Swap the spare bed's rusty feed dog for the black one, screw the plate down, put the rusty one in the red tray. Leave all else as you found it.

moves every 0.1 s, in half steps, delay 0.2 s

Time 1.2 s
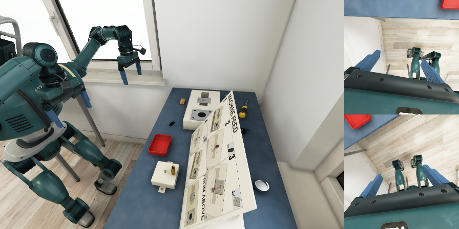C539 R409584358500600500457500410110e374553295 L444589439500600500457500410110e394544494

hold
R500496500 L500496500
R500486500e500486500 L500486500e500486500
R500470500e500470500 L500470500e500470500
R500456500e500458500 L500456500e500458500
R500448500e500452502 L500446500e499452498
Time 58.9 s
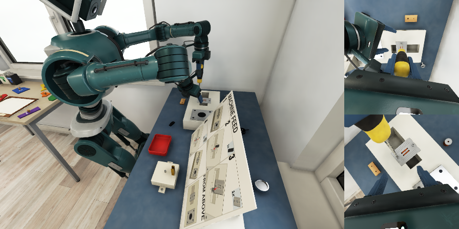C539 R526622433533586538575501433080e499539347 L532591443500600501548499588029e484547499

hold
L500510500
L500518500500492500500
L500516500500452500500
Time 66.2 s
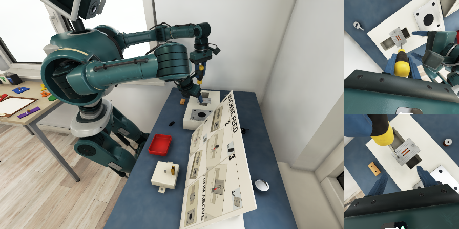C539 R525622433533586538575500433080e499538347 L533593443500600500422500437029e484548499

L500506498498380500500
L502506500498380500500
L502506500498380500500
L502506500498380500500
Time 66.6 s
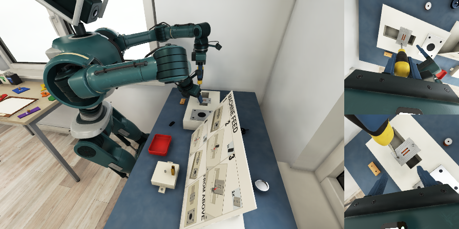C539 R525622433533586538574500433080e498539347 L533593443501600500496500400029e484548499

L500506500498382500500e498500504
L500506500498382500500e498494504
L500506500500380498500
L500506500500380500500
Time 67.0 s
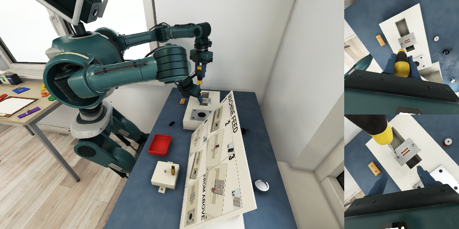C539 R525622433533586538575500433080e498539347 L533593443500600500572500431029e484548499

L500506500500380500500
L500506500500388500500
L500506500500426498500
hold
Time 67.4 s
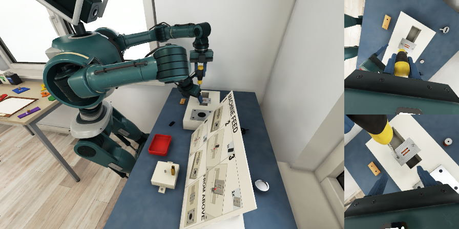C539 R525622433533586538575500433080e498539347 L532593443500600501600500508029e484548499

hold
hold
L502498502500498500500
L502492502500496500500
L502484502500494500500
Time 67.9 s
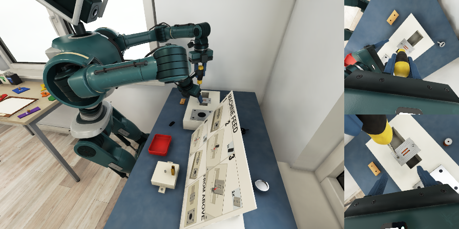C539 R525622433533586538575500433080e498539347 L532593443500600501596500530029e484548499

L500482500
L500488500500502498500
L500494500500514500500
L506498499500554500500
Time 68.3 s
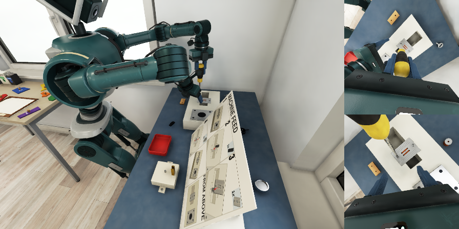C539 R525622433533586538575501433080e498539347 L533590443500600501595500532029e484547499

L510500495500596500500
L512502495500620500500e503498490
L514502497500624500500e503496490
L514502497500624500500e505498487
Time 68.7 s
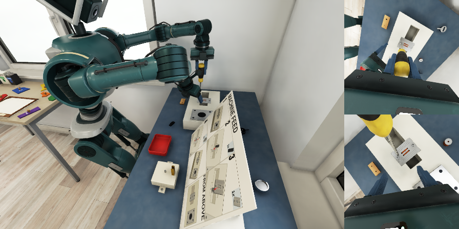C539 R525622433533586538575501433080e498539347 L534590443500600500599500486029e484548498

L513502495500624500500e505502487
L512502495500626500500e505502487
L512502495500626500500e505502487
L512502495500624500500e503500488
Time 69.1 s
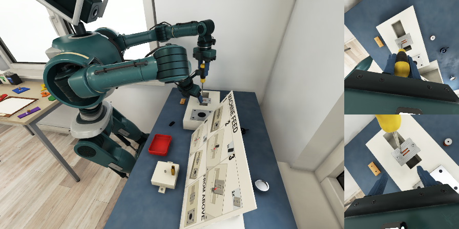C539 R525622433533586538575500433080e498539347 L537590442501600500552500414029e485547496

L512500495500624500500e503498488
L510500497500624500500e503500490
L510498497500626500500e503498490
L510502497500626500500e503500488
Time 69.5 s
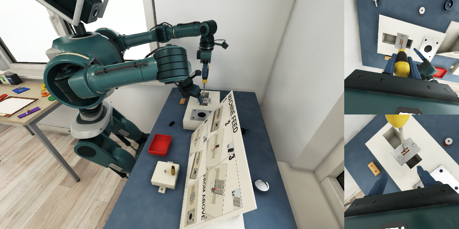C539 R525622433533586538575501433080e498539347 L539591441500600499466499406029e486548493

L512502497500626498500e505500487
L510500497500626498500e503500490
L510500499500624500500e501498490
L510502499502624500500e503498488
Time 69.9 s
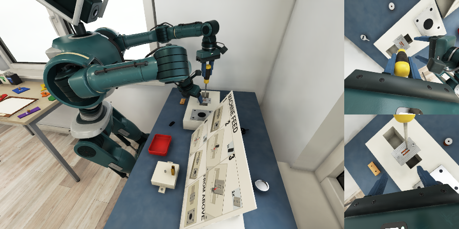C539 R526622433533586538575501433080e498539347 L542591440500600499405500468029e486547491

L512500497500624500500e503498488
L512500497500626500500e503500488
L512502499500626500500e501500490
L512502499500626498500e503498490
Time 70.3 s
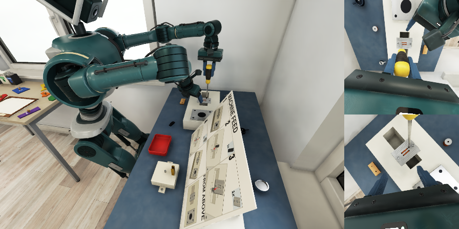C539 R525622433533586538575500433080e498539347 L544591440499600500415499553029e487547488

L512502499500622498500e503500490
L512500501500604500500e503498488
L510500499500584500500
L506502499500562500500
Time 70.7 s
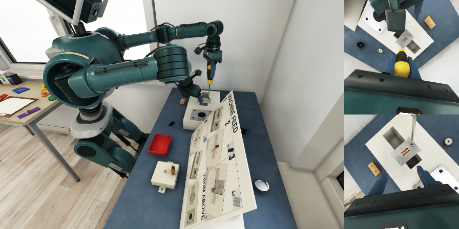C539 R525622433533586538575501433080e498539347 L546592439500600500486500599029e488547486

L504502498500544500500
L502500500500524500500
hold
hold
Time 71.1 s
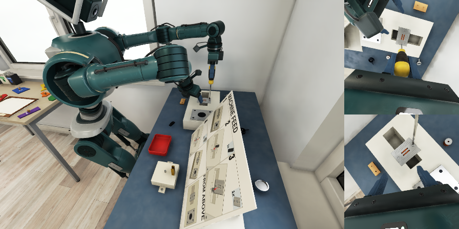C539 R525622433533586538575501433080e499539347 L547592439500600500527500596029e488547484

L500508500500500500500
L502516500500492500500
L500514500500450500500
L500506500500406500500
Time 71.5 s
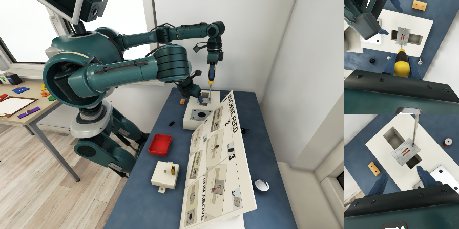C539 R525622433533586538575501433080e499539347 L547593439500600500528500596029e488547484

L500506498500380500500e500500500
L500506498500374500500e500498500
L500506498500374500500
L500506498500374500500
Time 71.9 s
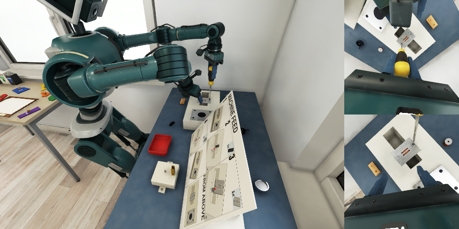C539 R525622433533586538575500433080e499539347 L547593439500600500464500593029e488548484

L500506498500374500500e500502498
L502506498500374500500e498500498
L502506498498374500500e502502498
L502506498498374500500e500504500
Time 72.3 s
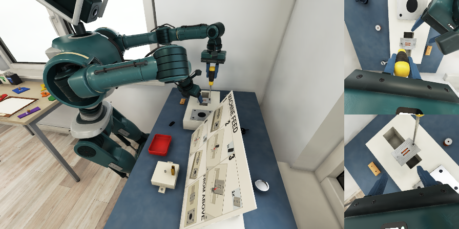C539 R525622433533586538574501433080e498539347 L548593439500600500405500531029e488548484

L502506498498374500500e500502500
L502506498498374500500e500504500
L502506498498374500500e500504502
L502506498498376500500e500504500
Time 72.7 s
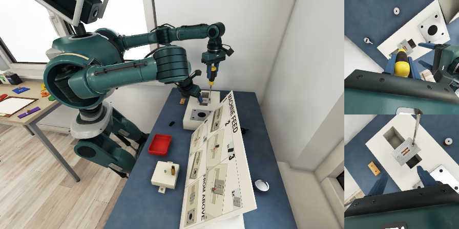C539 R525622433533586538575500433080e498539347 L548593439500600500416500445029e488548483

L502504498498376498500e500506502
L502504498498374498500e502506502
L502504500498374498500e502502504
L502504500498376498500e500502504
